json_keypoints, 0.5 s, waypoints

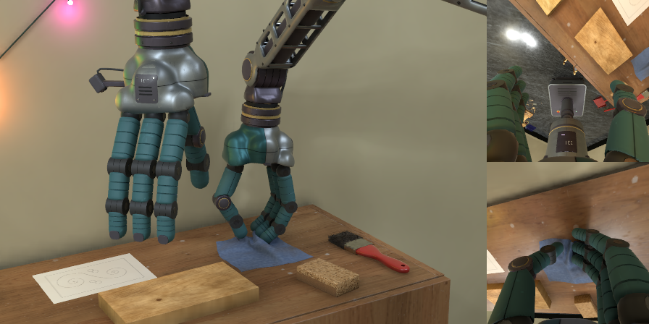R 787 -508 30, 9 6 -99, -83 -55 -11, 19, tips 0 -25 232, 37 22 234, 0 22 234, -37 22 234. L 757 -8 273, 0 0 -100, 0 -100 0, 202, tips 0 120 232, 37 -117 234, 0 -117 234, -37 -117 234. Camera 294 1078 677, 29 -91 -29, -95 -30 -3
{"right": {"points": [776.5, -514.8, 149.5, 803.1, -496.9, 32.3, 771.0, -518.3, 28.2], "thumb": [0.0, -25.0, 231.6], "index": [36.8, 21.7, 234.3], "middle": [0.0, 22.2, 234.0], "ring": [-36.8, 21.6, 234.0]}, "left": {"points": [757.3, -7.8, 392.9, 757.1, -118.4, 272.7, 757.1, 103.3, 273.1], "thumb": [0.0, 119.6, 231.8], "index": [36.8, -116.9, 234.5], "middle": [0.0, -116.9, 234.5], "ring": [-36.8, -116.9, 234.5]}}

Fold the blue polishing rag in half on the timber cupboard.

{"right": {"points": [781.6, -510.6, 148.1, 810.2, -491.3, 31.2, 774.6, -515.2, 26.5], "thumb": [0.0, -28.0, 231.6], "index": [36.9, 25.6, 234.3], "middle": [0.0, 26.1, 234.0], "ring": [-36.9, 25.6, 234.0]}, "left": {"points": [756.8, -7.5, 393.1, 756.6, -118.1, 272.9, 756.6, 103.6, 273.3]}}
